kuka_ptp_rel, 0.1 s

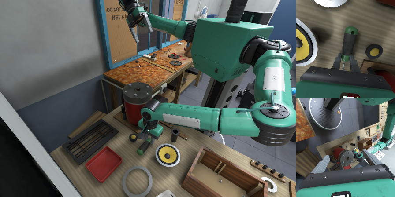R joints 101 56 -75 106 132 -90 39, 489 -192 428, -19 55 -81, -28 76 58, 110. L joints 79 33 -100 88 -99 74 -96, 622 164 19, 0 0 -100, 46 -89 0, 26. Torso joints 605. Base. Camera 837 516 602, -39 -69 -61, -88 46 4

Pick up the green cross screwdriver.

R: PTP_REL {A1 0.13, A2 -0.19, A3 0.02, A4 -0.05, A5 -0.07, A6 -0.15, A7 0.26}
L: GRIP(0.0)
